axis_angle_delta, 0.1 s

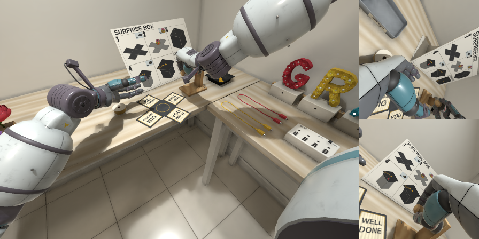R 737 -476 116, 46 -29 -84, 86 -8 50, 8, tips 21 38 153, 24 79 154, 9 55 79. L 759 -263 123, -9 -100 0, -71 6 71, 84, tips 22 -6 154, 30 -110 155, 6 -110 154. Camera 242 -52 435, 57 -46 -69, -63 -78 0

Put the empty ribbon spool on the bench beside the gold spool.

right position: 0.1 0.3 0.0; rotation: -0.63 -0.44 0.65 0.1; gripper: 0.0; thumb: 0.3 2.6 -0.9; index: 0.4 -2.6 -1.0; middle: 0.0 0.2 -0.1
left position: 0.0 0.0 0.0; gripper: 8.4; thumb: 0.0 0.0 0.0; index: 0.0 0.0 0.0; middle: 0.0 0.0 0.0
